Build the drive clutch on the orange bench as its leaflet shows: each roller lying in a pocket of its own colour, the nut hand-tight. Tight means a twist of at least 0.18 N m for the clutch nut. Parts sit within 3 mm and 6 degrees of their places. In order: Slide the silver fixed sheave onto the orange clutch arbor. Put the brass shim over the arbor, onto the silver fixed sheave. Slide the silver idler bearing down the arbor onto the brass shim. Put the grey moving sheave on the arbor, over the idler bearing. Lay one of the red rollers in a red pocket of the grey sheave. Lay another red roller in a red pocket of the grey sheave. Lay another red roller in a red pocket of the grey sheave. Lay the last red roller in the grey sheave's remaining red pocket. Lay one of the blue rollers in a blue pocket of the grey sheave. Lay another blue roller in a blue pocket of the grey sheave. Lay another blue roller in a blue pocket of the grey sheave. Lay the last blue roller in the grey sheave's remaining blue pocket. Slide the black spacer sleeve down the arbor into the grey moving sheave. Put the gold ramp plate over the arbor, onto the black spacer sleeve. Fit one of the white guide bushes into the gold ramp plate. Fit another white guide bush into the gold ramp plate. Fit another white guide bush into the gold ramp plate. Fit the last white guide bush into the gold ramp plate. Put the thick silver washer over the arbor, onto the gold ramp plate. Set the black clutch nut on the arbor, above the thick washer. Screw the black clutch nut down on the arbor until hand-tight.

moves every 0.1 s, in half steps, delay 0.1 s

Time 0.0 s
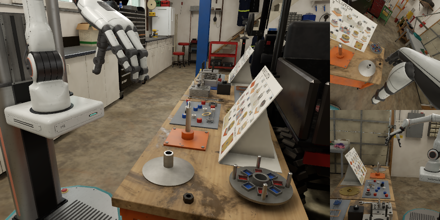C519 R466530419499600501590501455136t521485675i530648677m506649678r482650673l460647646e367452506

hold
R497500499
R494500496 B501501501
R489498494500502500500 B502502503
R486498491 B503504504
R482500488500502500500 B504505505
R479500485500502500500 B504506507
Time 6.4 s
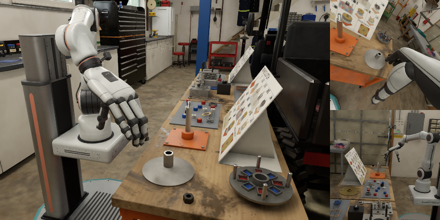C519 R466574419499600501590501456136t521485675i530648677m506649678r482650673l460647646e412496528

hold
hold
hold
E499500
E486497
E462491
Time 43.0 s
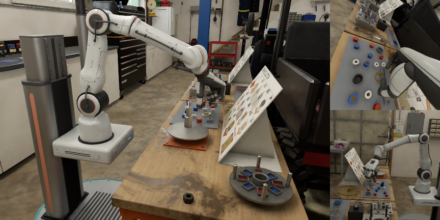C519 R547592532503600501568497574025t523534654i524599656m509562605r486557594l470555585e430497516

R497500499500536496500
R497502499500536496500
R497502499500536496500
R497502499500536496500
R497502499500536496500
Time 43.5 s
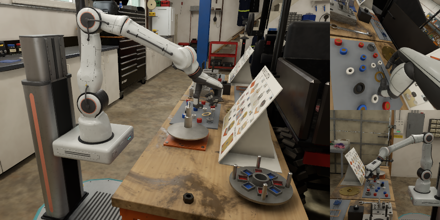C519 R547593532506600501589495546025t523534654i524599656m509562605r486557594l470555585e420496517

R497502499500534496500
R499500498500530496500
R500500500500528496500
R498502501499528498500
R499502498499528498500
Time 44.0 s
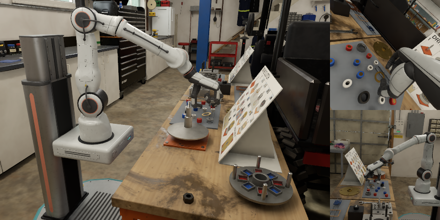C519 R548594532509600500598491517025t523534654i524599656m509562605r486557594l470555585e414496518

R499500498499528498500
R497500499499526498500
R499502498499528498500
R499502498501528497500
R500506500499522498500
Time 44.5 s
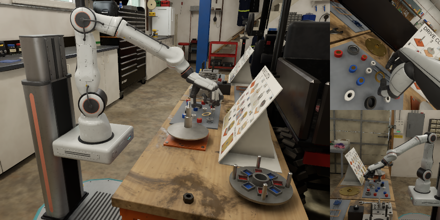C519 R548595532510599498599490490025t523534654i524599656m509562605r486557594l470555585e414496518

R499514498499512498500
R499514498
hold
hold
hold
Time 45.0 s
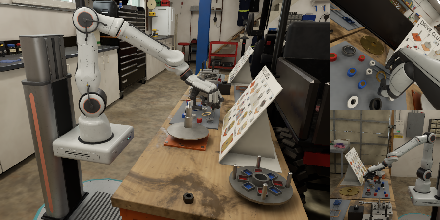C519 R548597533512599498597488480025t523534654i524599656m509562605r486557594l470555585e415496518

R499502498
R499506498
R499510498499500498500
R499508498
R499508498
R499508498499500498500
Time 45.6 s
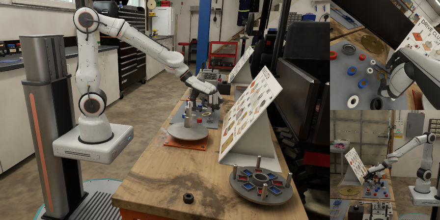C519 R548599532512599497597488480025t523534654i524599656m509562605r486557594l470555585e416496518

R499510498
R497510499
R497510499
R500508500
R500508500
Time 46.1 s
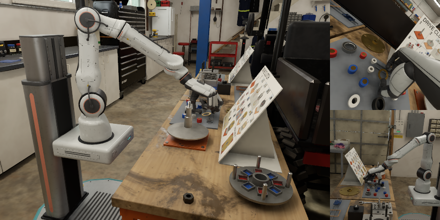C519 R548602532513599497597487480025t523534654i524599656m509562605r486557594l470555585e417496518

R499508498499500498500
R497510499
R497498499500500500500
Rt501499501
hold
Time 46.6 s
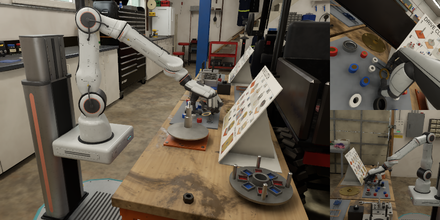C519 R548603532513599496597486480024t523535654i524599656m509562605r486557594l470555585e418496518

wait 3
Rt500505500i500497500
Rt501506500i501496500
Ri501496500
Rt500499500i500499500
Rt500502499i500497499m500500497r500500497l501500498
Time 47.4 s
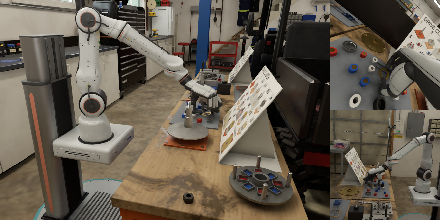C519 R548603532513599496597486480021t524537655i524597656m509562605r486557594l470555585e418496518

R499502498t500503498i500496498m500499495r500500496l501501496
Rr500500496
Rt500505499m500500495r500500496l501501496
Ri500497500m500500495r500500496l501501496
Rr500501496
Rm500500496r500501496l500501497
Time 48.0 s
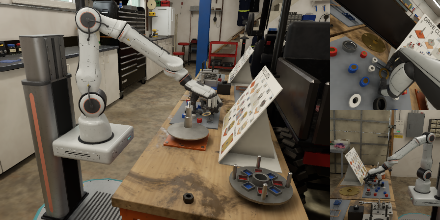C519 R548603532513599496597486480021t524537654i524596655m509561599r486557589l470557580e418496518

Rm500500496r500501496l500501497
R500500500
Rm500501496r500501496l500501497
hold
R499500498
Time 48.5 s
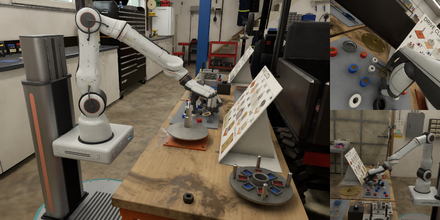C519 R548603532513599496597486480021t523537655i524596656m509561593r486558583l470558575e418496518

Rm500502498r499502499l500501499
hold
hold
R499492498t501505498r500502499
R500486500
R500480500
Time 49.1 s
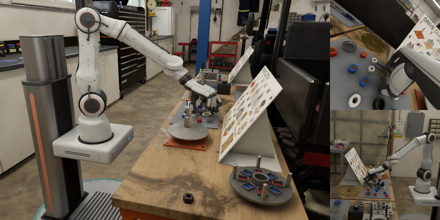C519 R548602532513599496597486480021t524538654i524596656m509564589r486561580l469560572e417496518

R500480500t501503499m500500501r500500501l501499501
R499478498m500499503r500499502
R499480498
R499480498i501496499l501499502
R497482499
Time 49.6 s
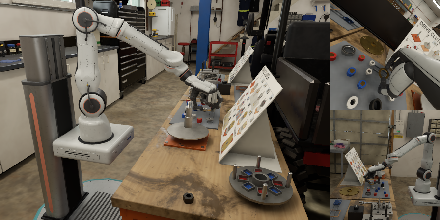C519 R548597532513599496597486480020t524538654i524596656m509563592r486560581l469559574e415496518

R497488499
hold
hold
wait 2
R495488489
R491476476503502501500m500500501r500500501
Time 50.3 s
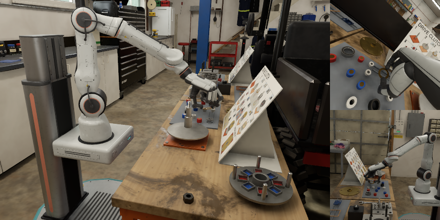C519 R548596532513599496597486480020t524538654i524596656m509563592r486560582l470558575e414496518

R485460463505504502500
R481450454506504504500
R479446450504502505500
R479448450504502505500
R477450451504504505500
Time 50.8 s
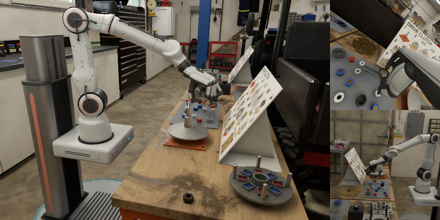C519 R544585523511599500597489477020t524538654i524596656m509563593r486560583l470558575e405496517

R477448451503504503500
R479448450503504503500
R479448450504504505500
R480450452504502505500
R478452448504502505500
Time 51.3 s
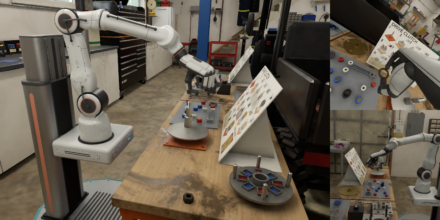C519 R538571510509600504596493474020t524538654i524596656m509563593r486560583l470558575e398497519

R477464445504504505500
R474476439504504505500
R472490436504502505500
R473496431503502503500
R473500431503504503500
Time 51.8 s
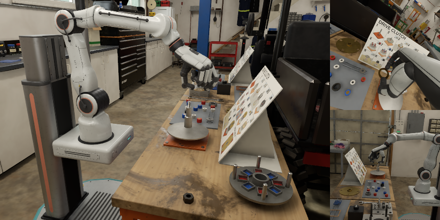C519 R531563495506599509596497471020t524538654i524596656m509563593r486560583l470558575e396498523

R471498432503504505500
R472498434503502505500
R471498432503502503500
R472500434503504503500
R474506439502504504500
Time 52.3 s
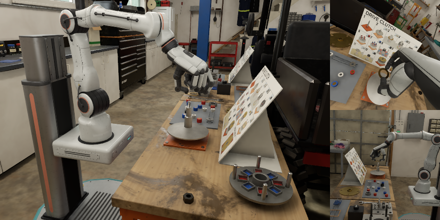C519 R524562476504599513595501469020t524538654i524596656m509563593r486560583l470558575e400497526

R484530461
R492552484499500503500
R496562495
R499558498
R500542500
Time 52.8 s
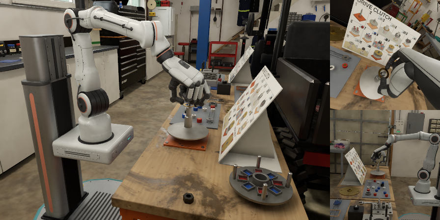C519 R520570467502599515595503468020t524538654i524596656m509563593r486560583l470558575e404497526

R498528501
hold
R498504501
hold
hold
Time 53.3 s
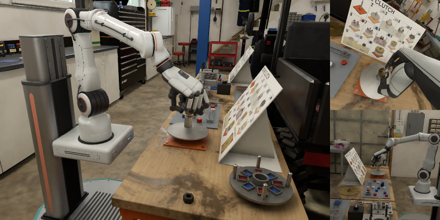C519 R520579467502599514595503468020t524538654i524596656m509563593r486560583l470558575e405497525

hold
hold
R500498500
Rt499503500i500496498
R501500502
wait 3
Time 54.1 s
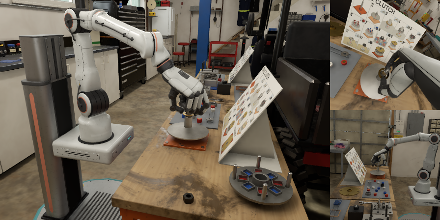C519 R520579468502599514595503468020t523538655i524595656m509563593r486560583l470558575e405497525

hold
R498504501
R498508501
R498510501
R498510501
R500510500
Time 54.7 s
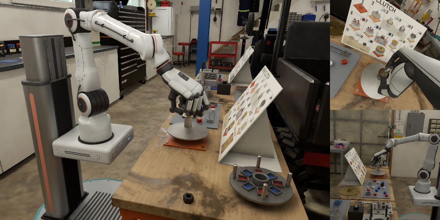C519 R520581468502599514595503468020t523538655i524595656m509563593r486560583l470558575e405497525

R500508500
R500498500
hold
R498496501
hold
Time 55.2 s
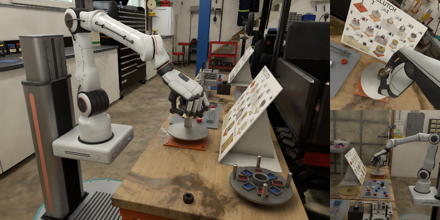C519 R520581468502599514595503468020t523538655i524595656m509563593r486560583l470558575e405497525

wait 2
Rt501504498i500497499
R500502500
R500508500
R498510501
R498510501
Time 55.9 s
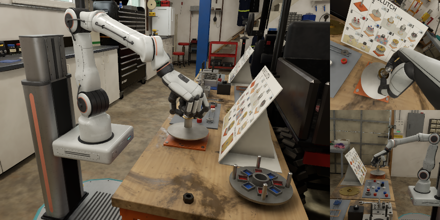C519 R520583468502599514595503468020t524538655i524595656m509563593r486560583l470558575e405496525

R500510500
R500510500
R498510501
R498510501
R500510500
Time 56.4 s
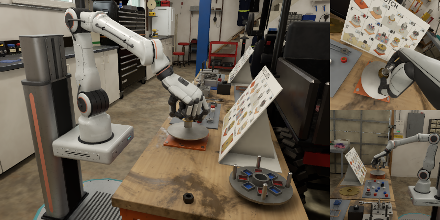C519 R520585468502599514595503468020t524538654i524596656m509563593r486560583l470558575e406496524

R500510500
R500508500
R498508501
R498510501
R500510500
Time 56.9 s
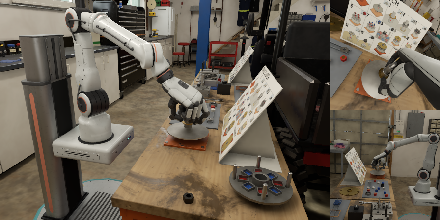C519 R520588468502599514595503468020t524538654i524596656m509563593r486560583l470558575e406496524

R500510500
R500510500
hold
hold
hold
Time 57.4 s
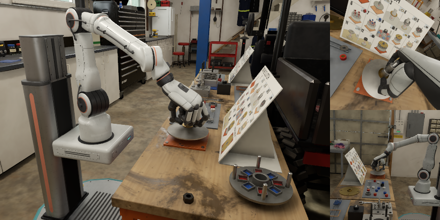C519 R520591468502599514595503468020t524538654i524596656m509563593r486560583l470558575e407496523

Rt500502500i500498500
Rt500501500i500499500
Rt500499500i500501500
Rt500498500i500502500
Rt500497500i500503500
Rt500497500i500503500
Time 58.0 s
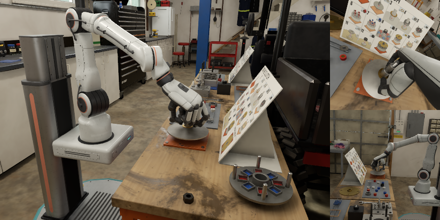C519 R520590468502599514595503468021t524537655i524596656m509563593r486560583l470558575e407496523

Rt499494503i499505503m500499506r500499503l500499502
Rm500499508r500501505l500500504
Rt499496503i499503503m500500505r500498508l500499505
R498502501m500500504l500500504
R499498503m500500505r500498505
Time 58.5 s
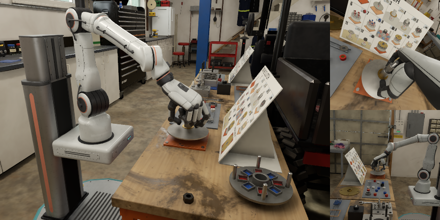C519 R520590468502599514595503468031t523530658i523602659m509562598r486560588l469558579e407496523

R499484503m500500506l500500502
R499468503m500500507r500499502
R500450500500500500500m500500506l500499502
R499438498m500500502
R499432498m500500499l501499501
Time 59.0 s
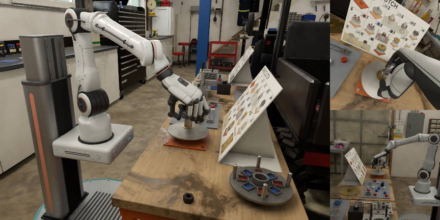C519 R520585468502599514595503468031t522530658i523603660m509562606r486557593l469557582e405496525

R500434500l501499501
R500434500l501499501
R499436498
R499440498
R500448500
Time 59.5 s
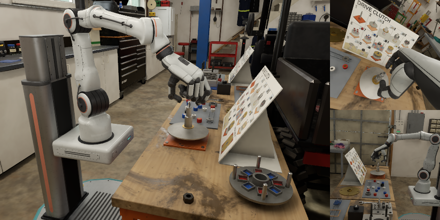C519 R520566468502599514595502468031t522530658i523603660m509562606r486557594l470555584e403497526

R500462500
R501476502
hold
hold
hold
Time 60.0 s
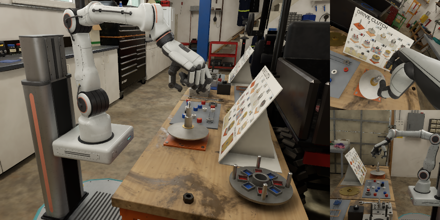C519 R520557468502599514595503468031t522530658i523603660m509562606r486557594l470555584e403497526

hold
Ri500501501
Rt501495506i500508508m499500508
Rt501481516i502523517m498508535
Rt502467518i505536516m498544563
Rt497463510i510534508m500578560
Rt499474501m502570533
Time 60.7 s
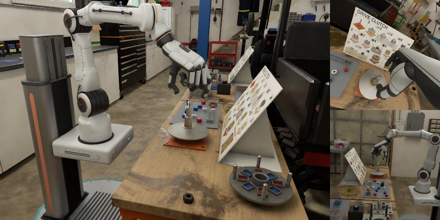C519 R520557468502599515595503468068t524511674i524629677m507571645r486557594l470555584e403497526

Rt498488498i506507499m502542508
Rt500496499m501518500
Rm500509499
Rt500499500
R500498504500498500500t500508501i500493501m500497499
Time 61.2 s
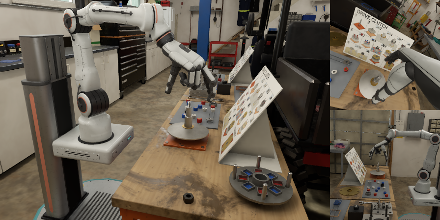C519 R520557468502599515595503468136t521485675i534648677m509648679r486557594l470555584e403497526

R508500523499494498500t500512501i500487501m500490500
R517502545497488499500t500515501i500486500m500487500
R525506568497482499500t500510501i500488500m500487500
R532506582497478497500i500488500m500488500
R534508588497476497500i500487500m500488500
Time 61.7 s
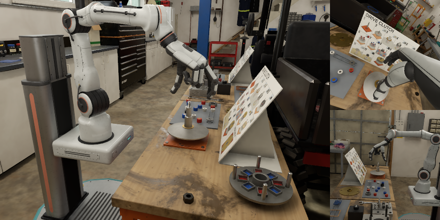C519 R523558477501599513597502476113t521499678i534632678m508635678r486557594l470555584e402497526

R534510588497476497500t500501498i500488500m500488500
R534516588498478496500t500507499i500488500m501488500
R533520586500480496500t500510499i500488500m501488500
R534524588500482496500t500510500i500488500m500488500
R536526587500482496500t500512500i500495500m500488500
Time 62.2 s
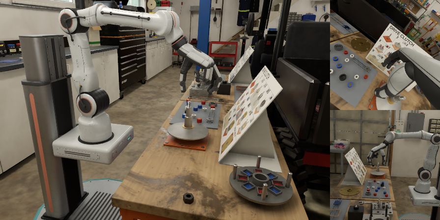C519 R532562500500600509600500497085t522508677i534612678m509616678r486557594l470555584e401497522

R534526583498482496500t500512500i500496500m500495500
R534526583500482496500t500511500m500496500
R534526583500482496500t500511500
R535526585500484496500t500501500i500498500m500496500r500500499l500500499
R533526586500484496500t500499500i500499500m500499500l501500500
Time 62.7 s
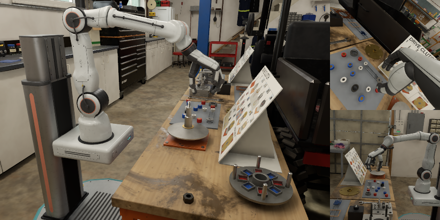C519 R542569523501600506599498515059t522524677i534604678m509605678r486557594l470555584e407496518

R533526586498482496500t500502500i501500500r500501500l500500501
R532524584498482496500t500505500i500499500m500499500r500501500l500501500
R533526586501482497500t500501500i500501500m500501500r500500501l500500501
R534526583501484497500t500502500
R535526585500482496500m500501500
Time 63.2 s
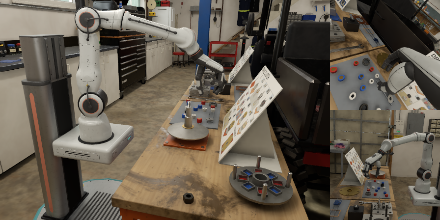C519 R550576544501600503596498529054t522528677i534603678m509603678r486557593l470556584e420496518

R534526583500482496500
R530528579500484496500
R526532565500486496500
R517536547501490497500
R507536521
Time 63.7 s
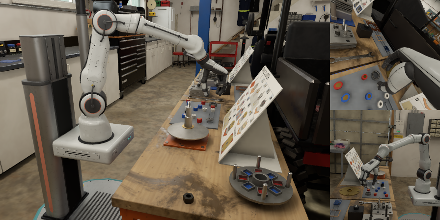C519 R560584568503600501589497546054t522529677i534604678m509604678r486557594l470555585e434498523

R502528504
R498514496
hold
hold
hold
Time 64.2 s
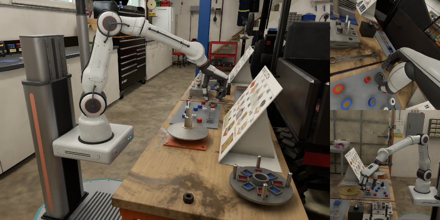C519 R561591571503600502588496547054t522529677i534604678m509604678r486557594l470555585e437499524

hold
hold
R498496496
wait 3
R497500499
R497504499
R497508499
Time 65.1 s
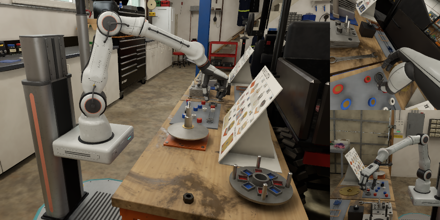C519 R561591571504600502588496547054t522529677i534604678m509604678r486557594l470555585e437499524

R499508498
R499508498
R498508496
R497508499
R497510499
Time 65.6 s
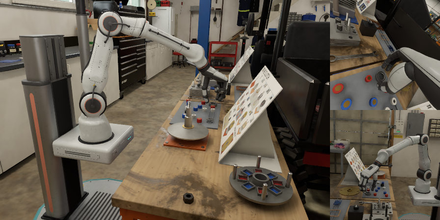C519 R561593571503600502588496547054t522529677i534604678m509604678r486557594l470555585e438499524

R497510499
R498510496
R499510498
R497510499
R497508499
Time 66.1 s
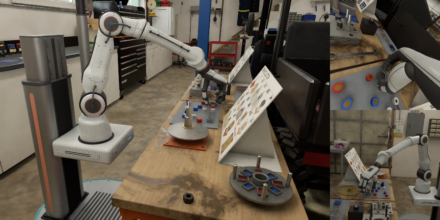C519 R561597571503600502588496547054t522529677i534604678m509604678r486557594l470555585e439499524

R499508498
R499508498
R497498499t499500500
hold
hold
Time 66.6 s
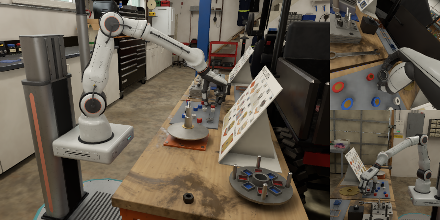C519 R561598571503600502588497547054t522529677i534604678m509604678r486557594l470555585e439499524

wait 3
Rt500505500i500496500m500496500
Ri500495500m500495500
Rt500505500i500495500m500495500
Rt500504500i500495500m500495500
Rt500504500i500495500m500495500
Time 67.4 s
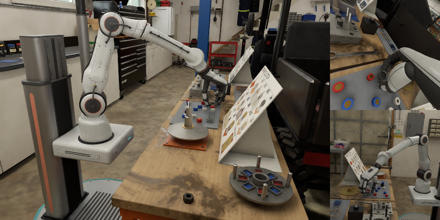C519 R561598571503600502588496547045t521533677i534600678m509600678r486557594l470555585e439499524

Rt500504500i500495500m500495500
Rt500499500i500495500m500501500
Rt500506499i500498500m500498499r500500499l500500499
Rt501513497i499496499m500495498r500500496l500500496
Rt501516497m500493498l501501496
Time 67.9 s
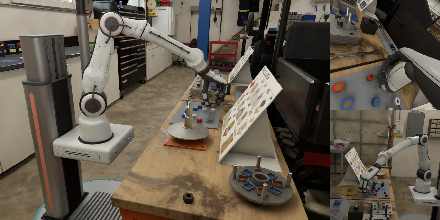C519 R561598571503600502588496547040t521535677i534595678m509597678r486557594l470555584e439499524

Rt501513497i499495498m500494498r500500496l501501496
Rt501513497i499494498m500493498r500500496l501501496
Ri499493498r500500496
Rt501513497m499492498r500500496l500501497
Rt501514497r499501496l500501497
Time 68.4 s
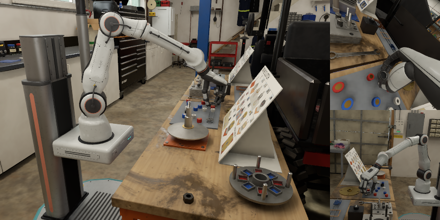C519 R561598571503600502588496547038t522536676i534595678m509597678r487557587l470557578e439499524

Rr499501496l500501497
Rr500501496l500501497
Rt501515497r500501497l500501497
Ri499492499r500502498
R499490498i499492498r499502498l500501499
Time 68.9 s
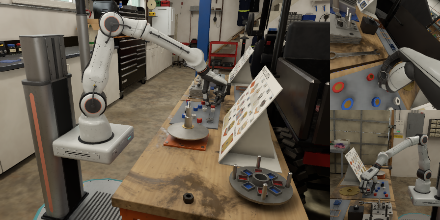C519 R561598571503600502588496547038t522536677i534595678m508596678r486558581l469559573e439499524

R499476498t501516496m500492497r499502499l500501499
R496458491502502499500r499502499
R488446475500506500500t501517496m500491497
R482444456500510500500t501518496i499492498
R477456440500512500500
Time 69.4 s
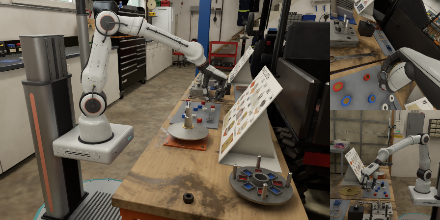C519 R560589567504600502590496544038t522536677i534595678m509596678r485561580l469560572e435498523

R473466431500514500500
R473466427498516501500
R472466425498518501500
R469466424498518501500
R467466423498516501500
